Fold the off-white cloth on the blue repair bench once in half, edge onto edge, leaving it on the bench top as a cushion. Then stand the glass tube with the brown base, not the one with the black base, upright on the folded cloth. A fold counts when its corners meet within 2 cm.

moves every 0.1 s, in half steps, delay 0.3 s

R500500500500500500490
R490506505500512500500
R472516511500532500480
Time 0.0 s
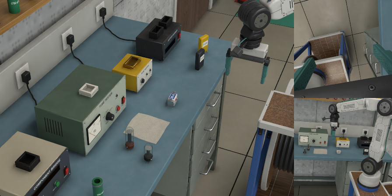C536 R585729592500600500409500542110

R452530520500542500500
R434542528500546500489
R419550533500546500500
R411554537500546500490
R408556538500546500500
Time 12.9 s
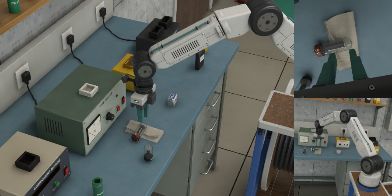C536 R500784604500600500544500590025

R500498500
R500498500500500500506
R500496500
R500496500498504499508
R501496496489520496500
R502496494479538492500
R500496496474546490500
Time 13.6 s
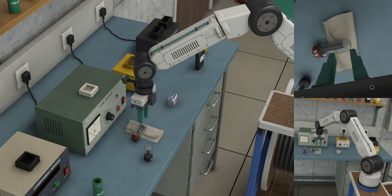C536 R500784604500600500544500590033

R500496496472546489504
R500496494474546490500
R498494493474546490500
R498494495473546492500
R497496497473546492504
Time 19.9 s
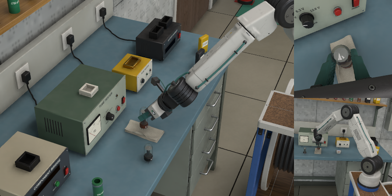C536 R499781605443573538556501583029

hold
R500502500
R500506500
R500510500
R500510500502500501500
R500510500
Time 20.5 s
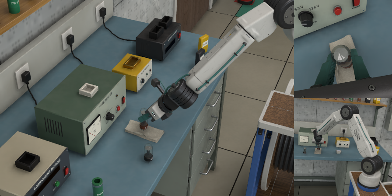C536 R499782605442573538555501583029

R500510500
R500508500
R500506500
R500500500
hold
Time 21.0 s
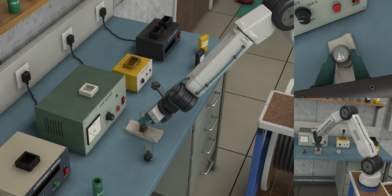C536 R499785605442572538555500583029

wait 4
R500500500500500500530
hold
hold
hold
R502498501
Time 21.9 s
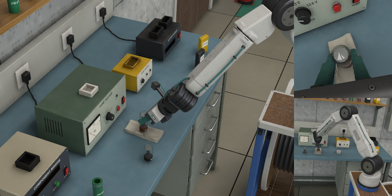C536 R499785605442572538555500583029

hold
R506490496
R517476489
R529456481
R537440476
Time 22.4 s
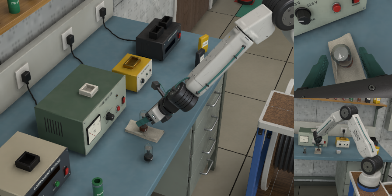C536 R499784605442572538555500583059

R535428477
R525422484
R517422489501500498516
R512424492
R508434495500500500530
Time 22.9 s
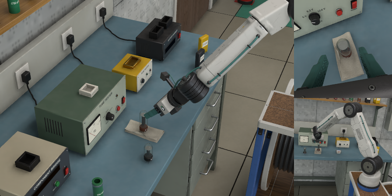C536 R507769600442572538555500583059

R506448496
R503464497
hold
hold
hold
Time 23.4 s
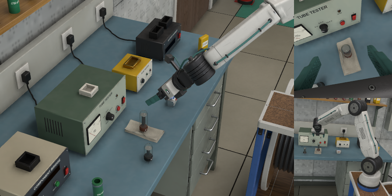C536 R510751598442572538555500583089

hold
hold
hold
hold
hold
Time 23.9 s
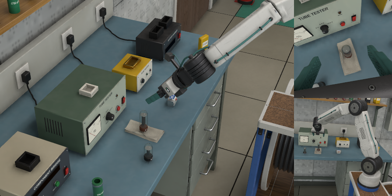C536 R510750598442572538555500583089

hold
hold
hold
hold
hold
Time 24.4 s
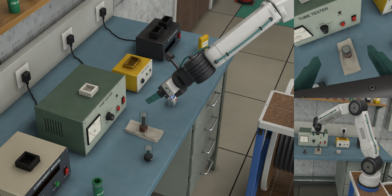C536 R510750598442572538555500583089

done
